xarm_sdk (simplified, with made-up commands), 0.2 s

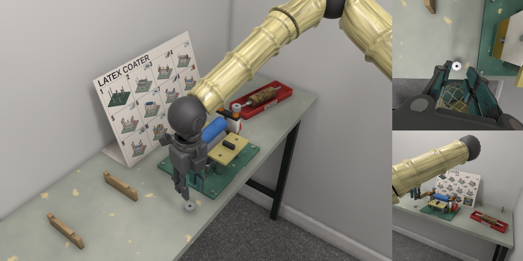R 677 -169 100, 0 -1 -100, -51 -86 1, 35. Base. Camera 432 397 792, 29 -72 -63, -93 -37 0
arm.set_servo_cartesian([677.1, -169.4, 100.3, 179.5, -0.1, -30.7])
arm.set_gripper_position(262)
base.move(0.0, 0.0, 0.0)

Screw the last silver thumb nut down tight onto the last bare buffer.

arm.set_servo_cartesian([676.0, -166.0, 63.8, 179.7, 0.1, -18.1])
